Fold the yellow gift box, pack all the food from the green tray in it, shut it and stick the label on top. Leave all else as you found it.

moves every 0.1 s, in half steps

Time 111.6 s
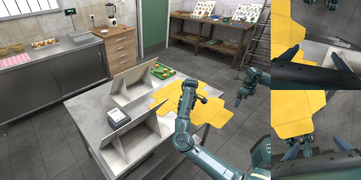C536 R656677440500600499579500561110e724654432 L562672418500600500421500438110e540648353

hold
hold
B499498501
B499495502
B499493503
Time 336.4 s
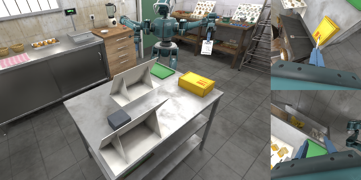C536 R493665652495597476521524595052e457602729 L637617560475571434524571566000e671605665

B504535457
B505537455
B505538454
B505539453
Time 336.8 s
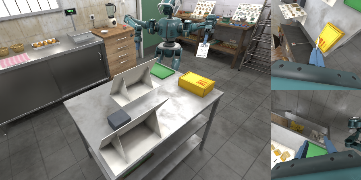C536 R495665658492597477534524591052e469602739 L625617548467571438533571562000e673605648

B505539453
B505538453
B505537454
B504537455
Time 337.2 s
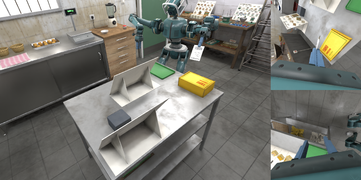C536 R497665664489597479546524585052e483602748 L610617537458571443542571557000e672605629

B504535457
B504533460
B504531463
B504529465
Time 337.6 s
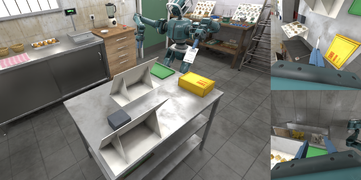C536 R500665669487597480556524579052e497602754 L597617529452571448548571552000e669605613

B503525469
B502522473
B502519477
B502515481
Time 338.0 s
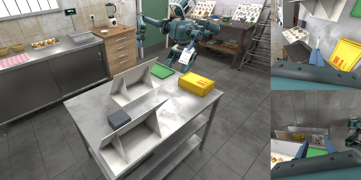C536 R503665672485597481562524575052e506602757 L588617525448571452552571548000e666605602

B501511486
B500508491
hold
hold
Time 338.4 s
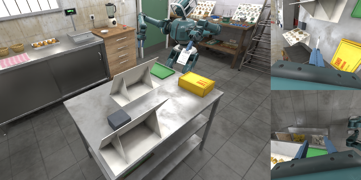C536 R503665673484597482564524573052e509602758 L586617523447571453553571547000e665605598

hold
hold
hold
L527538501
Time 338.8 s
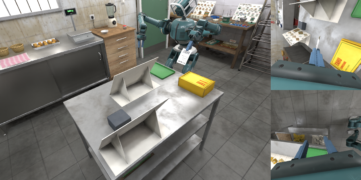C536 R503665673485597482564524573052e509602758 L586618524447570453553571547000e665605598

L551574504
L566592501
L563588505
L562590507
